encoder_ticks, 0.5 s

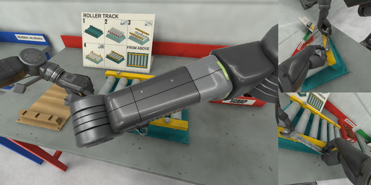R joints 118 -8 -96 110 79 -103 135, 366 96 75, 0 0 -100, 94 -35 0, 1, tips 15 41 123, 23 58 125, 6 55 123, -10 40 58, -21 40 53. L joints 114 73 -109 96 146 -69 -81, 443 287 68, 0 -27 -96, -1 96 -27, 0, tips 32 -78 95, 29 -110 121, 5 -40 64, -10 -38 59, -22 -37 55. Torso joints 177. Base. Camera 164 21 451, 68 16 -71, 20 -98 -3
3393,1961,953,3295,2942,876,3588,1,15,41,123,23,58,125,6,55,123,-10,40,58,-21,40,53,3346,2882,803,3141,3706,1267,1122,0,32,-78,95,29,-110,121,5,-40,64,-10,-38,59,-22,-37,55,177,0,0,2048

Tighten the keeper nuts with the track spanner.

3395,1962,956,3293,2943,876,3584,4,15,40,123,23,60,125,6,57,123,-10,41,58,-21,40,52,3347,2883,801,3146,3695,1270,1127,0,32,-78,94,29,-104,123,5,-40,64,-10,-37,58,-21,-37,55,177,0,0,2048
